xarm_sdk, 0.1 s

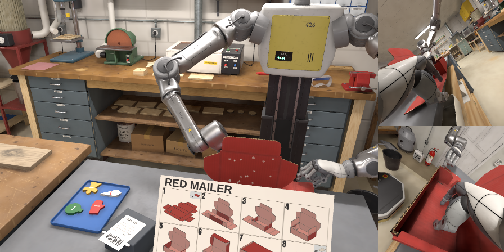R 486 -145 858, 0 -1 -100, -4 100 -1, 29, tips 14 21 134, 17 84 134, 7 47 78, -11 43 69. L 409 89 854, 6 -57 -82, -10 82 -57, 20, tips 14 -25 134, 17 -76 135, 7 -47 81, -11 -43 71. Base. Camera 1480 -56 1568, -86 -26 -43, -28 96 -1
right.set_servo_cartesian([485.8, -144.6, 857.8, -179.5, -0.1, -177.7])
right.set_gripper_position(234)
right.move_thumb(13.7, 20.7, 133.5)
right.move_index(16.8, 83.8, 134.0)
right.move_middle(6.6, 47.1, 78.1)
right.move_ring(-10.7, 43.3, 69.2)
left.set_servo_cartesian([409.3, 88.8, 853.5, -145.3, -0.3, -173.5])
left.set_gripper_position(161)
left.move_thumb(14.4, -25.3, 134.1)
left.move_index(16.5, -75.8, 135.4)
left.move_middle(6.8, -46.6, 80.5)
left.move_ring(-10.6, -43.0, 71.3)
base.move(0.0, 0.0, 0.0)

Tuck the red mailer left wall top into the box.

right.set_servo_cartesian([485.3, -148.5, 846.8, -178.3, -0.1, -177.8])
right.set_gripper_position(269)
right.move_thumb(12.7, 16.6, 134.3)
right.move_index(16.6, 84.5, 134.7)
right.move_middle(6.6, 47.1, 79.0)
right.move_ring(-10.8, 43.3, 69.1)
left.set_servo_cartesian([415.3, 85.5, 883.8, -145.3, -0.3, -173.5])
left.move_thumb(14.1, -25.4, 134.6)
left.move_index(16.5, -75.9, 135.4)
left.move_middle(6.0, -46.7, 80.2)
left.move_ring(-10.6, -42.9, 71.3)
